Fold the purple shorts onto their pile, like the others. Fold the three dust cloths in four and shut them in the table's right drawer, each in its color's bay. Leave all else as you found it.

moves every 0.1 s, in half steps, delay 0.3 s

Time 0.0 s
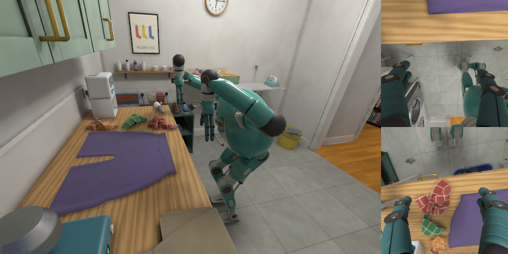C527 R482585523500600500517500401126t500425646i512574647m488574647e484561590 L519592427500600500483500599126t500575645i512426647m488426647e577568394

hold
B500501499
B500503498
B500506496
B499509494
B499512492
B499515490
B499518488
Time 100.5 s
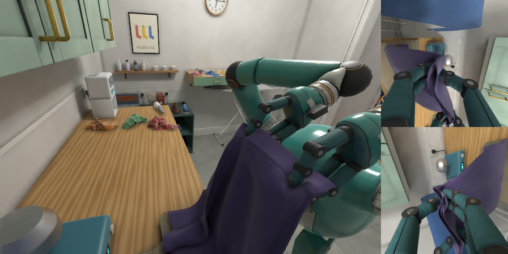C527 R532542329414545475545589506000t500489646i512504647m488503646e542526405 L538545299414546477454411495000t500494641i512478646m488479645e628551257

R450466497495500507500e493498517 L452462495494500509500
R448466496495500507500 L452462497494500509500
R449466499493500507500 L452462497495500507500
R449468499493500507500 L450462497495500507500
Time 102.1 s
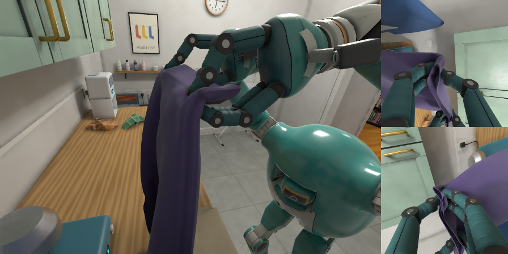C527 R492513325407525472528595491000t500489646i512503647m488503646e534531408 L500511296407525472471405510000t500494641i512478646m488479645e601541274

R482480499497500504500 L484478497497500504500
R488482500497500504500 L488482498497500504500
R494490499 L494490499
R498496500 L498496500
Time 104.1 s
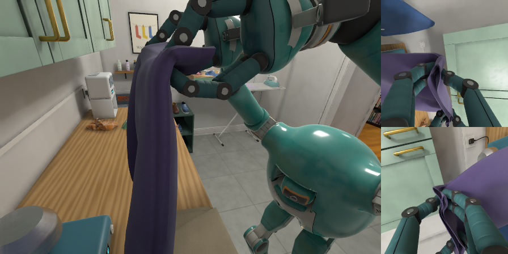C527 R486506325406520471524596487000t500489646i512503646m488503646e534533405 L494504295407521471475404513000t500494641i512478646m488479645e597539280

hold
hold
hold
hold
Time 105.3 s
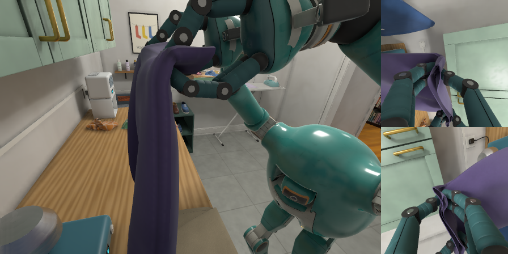C527 R486506325406520471524596487000t500489646i512503646m488503646e534533405 L494503295407521471475404513000t500494641i512478646m488479645e597539280

hold
hold
hold
hold
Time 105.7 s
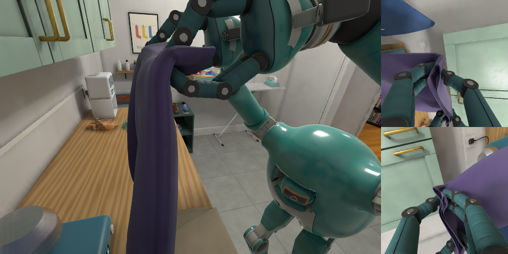C527 R486506325406520471524596487000t500489646i512503646m488503646e534533405 L494503295407521471475404513000t500494641i512478646m488479645e597539280

hold
hold
hold
hold
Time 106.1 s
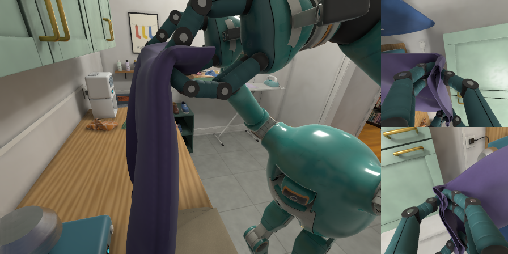C527 R486506325406520471524596487000t500489646i512503646m488503646e534533405 L494503295407521471475404513000t500494641i512478646m488479645e597539280

hold
hold
hold
hold
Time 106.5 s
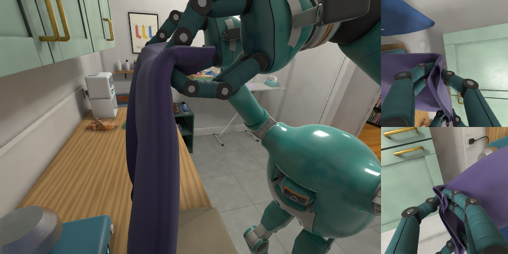C527 R486506325406520471524596487000t500489646i512503646m488503646e534533405 L494504295407521471475404513000t500494641i512478646m488479645e597539280

hold
hold
hold
hold
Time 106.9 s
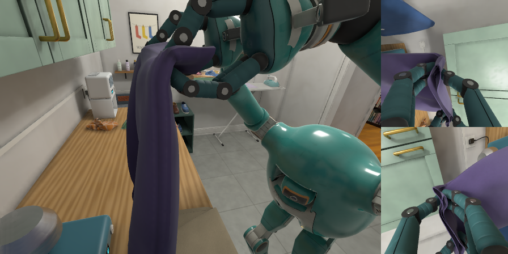C527 R486506325406520471524596487000t500489646i512503646m488503646e534533405 L494504295407521471475404513000t500494641i512478646m488479645e597539280

hold
hold
hold
hold
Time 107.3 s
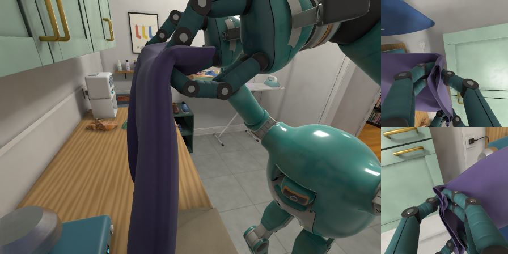C527 R486506325406520471524596487000t500489646i512503646m488503646e534533405 L494503295407521471475404513000t500494641i512478646m488479645e597539280

hold
hold
hold
hold
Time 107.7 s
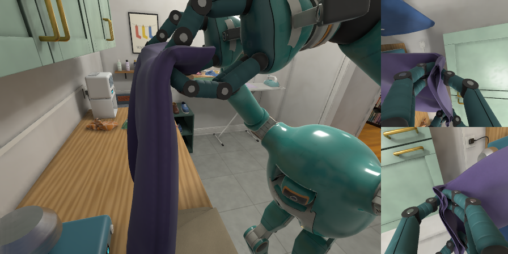C527 R486506325406520471524596487000t500489646i512503646m488503646e534533405 L494504295407521471475404513000t500494641i512478646m488479645e597539280

R497500506498500500500 L497498506
R494500511496500499500 L494496511496500499500
R491498517496500499500 L493494515
R490498519494500499500 L490494519496500499500
R492498521494500499500 L488494520494500499500
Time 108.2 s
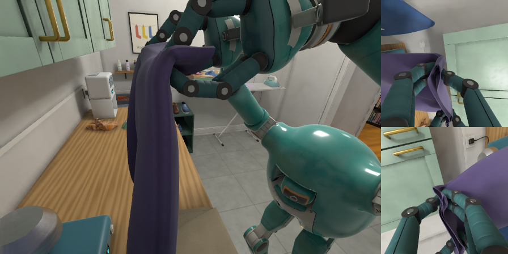C527 R486506325406520471524596487000t500489646i512503646m488503646e534533406 L494503295407521471475404513000t500494641i512478646m488479645e597539280

R489500524494500499500 L486492522492500499500
R487500526494500499500 L485492524492500499500
R485500526494500499500 L485492526494500499500
R487500524492500499500 L485492526494500501500
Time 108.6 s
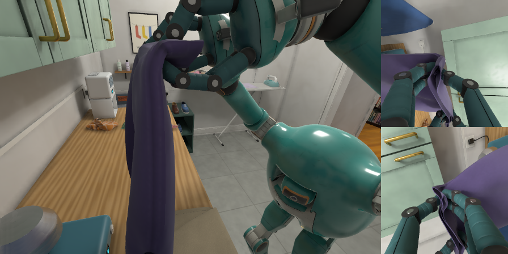C527 R484506329407520470525595483000t500489646i512503646m488503646e531534409 L491502299407521470474405516000t500494641i512478646m488479645e594537284

R487498524493500497500 L488492522492500500500
R490498522494500497500 L488494520494500499500
R490498520496502499500 L490494519494500499500
R491500517496502499500 L491494515
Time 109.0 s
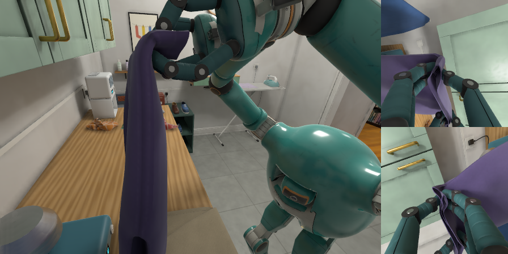C527 R481506334407519469526594479000t500489646i512503646m488503646e528535415 L488501305407520469473406521000t500494641i512478646m488479645e591536290

R493500513496500499500 L494494511496500499500
L497496506
hold
hold
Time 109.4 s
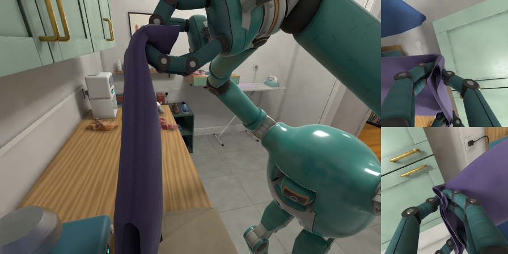C527 R479506339407519469528593475000t500489646i512503646m488504646e527536418 L485500309407519469472407525000t500494641i512478646m488479645e589534295

hold
hold
hold
hold
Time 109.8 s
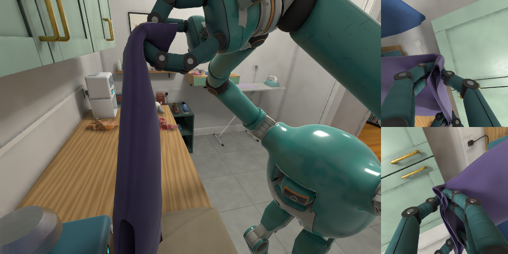C527 R478506339407519469528593475000t500489646i512503646m488504646e526536419 L485499310407519468472407526000t500494641i512478646m488479645e589534296

hold
hold
hold
hold
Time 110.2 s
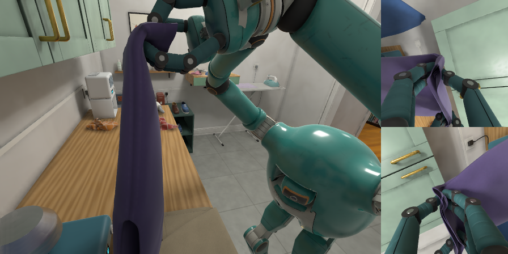C527 R478506339407519469528593475000t500489646i512503646m488504646e526536419 L485499310407519468472407526000t500494641i512478646m488479645e589534296

hold
hold
hold
hold
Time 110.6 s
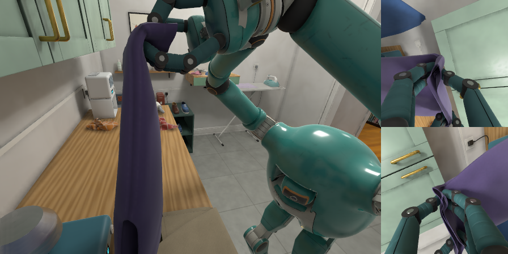C527 R478506339407519469528593475000t500489646i512503646m488504646e526536419 L485499310407519468472407526000t500494641i512478646m488479645e589534296

hold
hold
hold
hold
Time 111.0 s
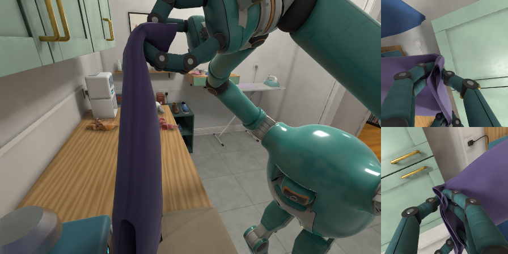C527 R478506339407519469528593475000t500489646i512503646m488504646e526536419 L485499310407519468472407526000t500494641i512478646m488479645e589534296

hold
hold
hold
hold
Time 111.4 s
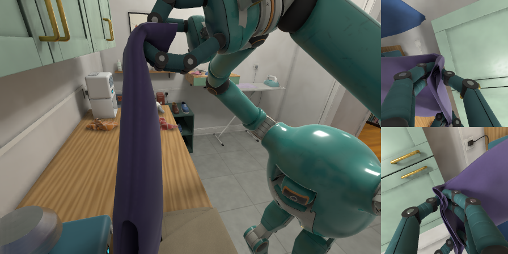C527 R478506339407519469528593475000t500489646i512503646m488504646e526536419 L485499310407519468472407526000t500494641i512478646m488479645e589534296

hold
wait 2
R496504509 L497504507
R491508517 L493508515
R488510520 L490512519
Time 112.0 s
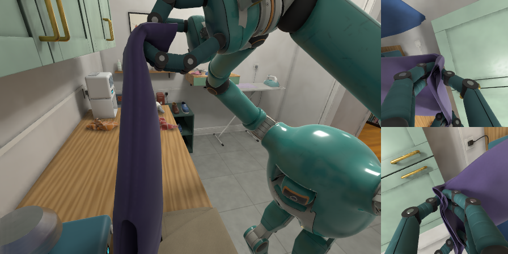C527 R478506339407519469528593475000t500489646i512503646m488504646e526536419 L485499310407519468472407526000t500494641i512478646m488479645e589534296

R490510520 L493512517
R493514517 L493514515
R493516515 L493516515500502500500
R493516513 L496518511
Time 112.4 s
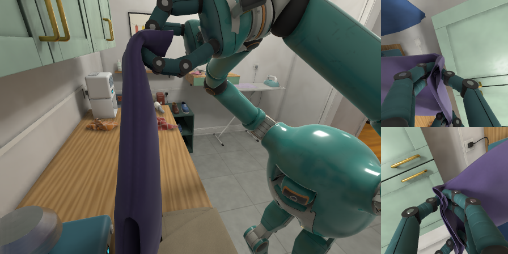C527 R476508343407519468528593475000t500489646i512503646m488504646e524538423 L483501313407519468472407526000t500494641i512478646m488479645e587535298

R496516511 L497518507
R501518504502500498500 L500522502502500498500
R504520499504500499500 L505524497504498499500e507502485
R508522489504500499500 L510526490506498499500
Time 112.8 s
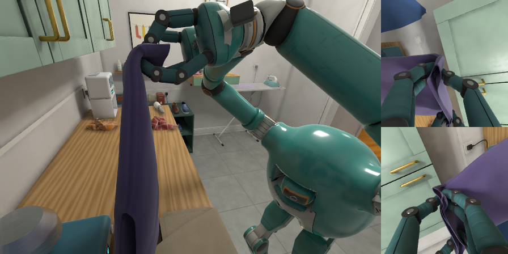C527 R475511346407519468528593475000t500489646i512503646m488504646e523540426 L482505316407519469472407526000t500494641i512478646m488479645e586536297

R513522484506500499500 L513526486506500499500
R518524479508500500500 L514530480506500499500
R521524477508498500500e505494487 L517530477506500499500
R523522476506498499500 L521530477506500499500
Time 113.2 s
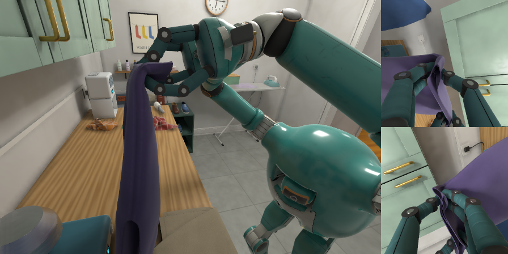C527 R476516345407521469529593477000t500489646i512503646m488504646e521541427 L483511315407521469471407522000t500494641i512478646m488479645e587537294

R525520478507498497500 L522528480506500499500
R523522478507500497500 L523528478509500498500
R523522476507500497500 L523528478509500498500
R527520475509498498500 L525528478507498497500
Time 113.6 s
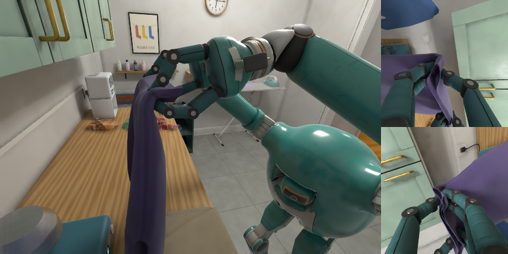C527 R481521340408523469529594483000t500489646i512503646m488503646e522540424 L487517310407523470471406517000t500494641i512478646m488479645e590540286

R529518475509498498500 L527528477507498497500
R529520477507500497500 L529528475507500495500
R531522475507500497500 L531528475507500495500
R533522478509500498500 L531526477509498498500
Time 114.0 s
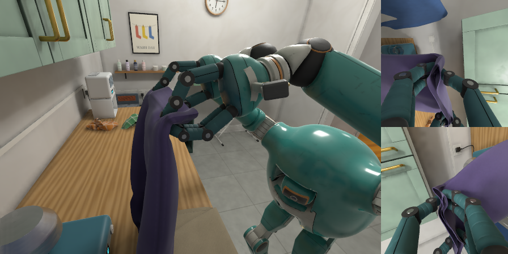C527 R486526334408527470531594489000t500489646i512503646m488503646e523540419 L492524305408526470470405512000t500494641i512478646m488479645e594543278

R532520482509500496500 L530526479509498498500
R534520484507498495500 L532526484507500495500
R535522486507498495500 L533528486507500495500
R535522486507500495500 L535528486507500495500
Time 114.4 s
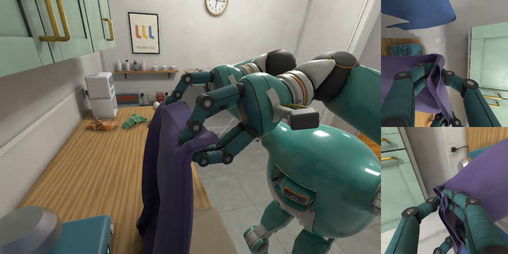C527 R493531329409531472533594495000t500489646i512503646m488503646e525539413 L499530300409530471467406506000t500494641i512478646m488479645e600546271

R537522487505500495500 L535528486507500495500
R541522489505500495500 L537528487507500495500
R540522491505500495500 L539528489505498495500
R540522493507500495500 L538528491505498495500e534504484
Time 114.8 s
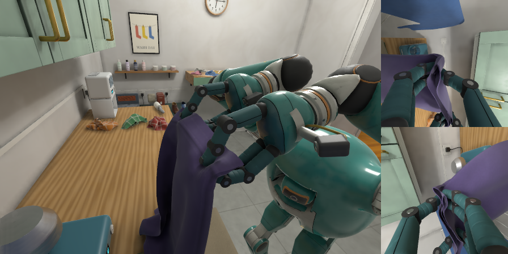C527 R501536326410535473537593500000t500489646i512503646m488503646e527539408 L507536297410534473464407501000t500494641i512478646m488479645e606549265

R540522495507498495500e513492486 L538526493507500493500
R539520497505498495500 L540524495505500493500
R539520499505500495500 L539524499505500495500
R536520501505500495500 L536526501505500495500
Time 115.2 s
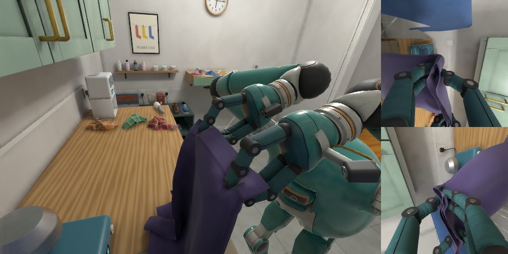C527 R509541324412540475540592504000t500489646i512503647m488503646e529539404 L515543294412539474461408496000t500494641i512478646m488479645e613551261

R536518503503500496500e513488494 L536522503505500495500
R536518505503500496500e518480499 L536520505505500495500
R534516504503500494500e517486497 L536520505
R534516504503500494500 L536520505503500496500
